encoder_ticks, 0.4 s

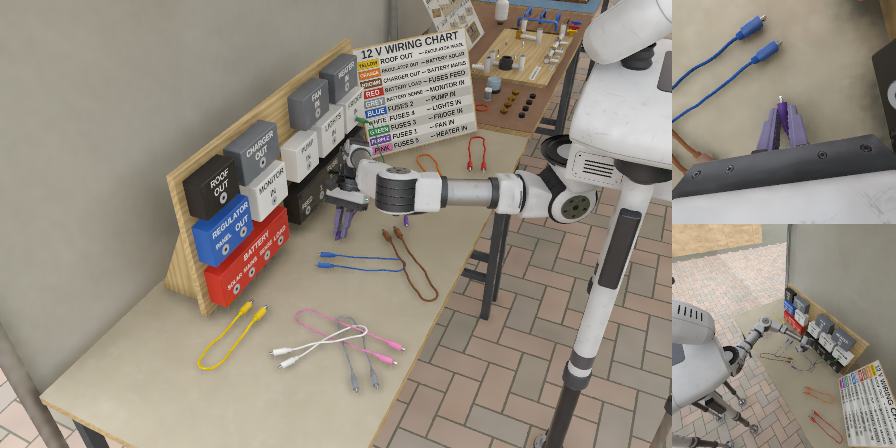R joints -34 96 107 91 101 97 34, 784 23 16, 0 49 -87, 100 0 0, 12. Torso joints 654. Base. Camera 145 1166 1051, 39 -69 -61, -88 -46 -4
1657,3140,3266,3083,3196,3156,2434,12,654,0,0,2048

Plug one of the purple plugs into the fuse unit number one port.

1657,3140,3266,3083,3196,3157,2434,28,654,0,0,2048
